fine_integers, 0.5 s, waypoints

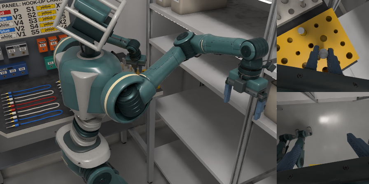R 317 -490 366, 0 0 -100, 0 -100 0, 110. L 479 314 106, 33 26 -91, 61 -79 0, 20. Base. Camera -423 -935 936, 49 68 -54, 81 -59 -1
31738,-48991,36561,31406,6,-5,11000,47854,31449,10554,-27793,-9502,-6158,2011,0,0,0

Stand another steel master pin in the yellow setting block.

31720,-48994,36520,31409,2,-1,11000,44925,25594,9900,-27804,-9510,-6148,0,-2,-7,-3
